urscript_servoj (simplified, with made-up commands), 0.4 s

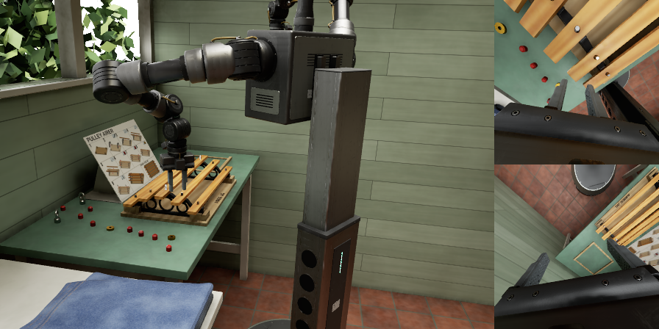R joints -21 146 38 117 -63 45 159, 430 -319 562, 0 0 -100, 0 100 0, 110. L joints 77 49 -117 130 -65 -31 -35, 323 304 138, 2 -1 -100, -36 -93 0, 35. Torso joints 936. Base. Camera -768 1102 642, 66 -69 -30, -72 -70 3
right: servoj([-0.3749, 2.5542, 0.6614, 2.0424, -1.0909, 0.7792, 2.7674])
right: rq_move(0)
left: servoj([1.3433, 0.8538, -2.0456, 2.2771, -1.1308, -0.5394, -0.6059])
left: rq_move(173)
set_torso([0.936])
set_base([0.000, 0.000, 0.0000])

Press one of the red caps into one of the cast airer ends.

right: servoj([-0.3771, 2.5540, 0.6586, 2.0389, -1.0915, 0.7783, 2.7625])
left: servoj([1.1689, 1.1115, -2.0736, 2.0754, -0.8312, -0.5452, -1.1449])
set_base([0.000, 0.000, 0.0007])
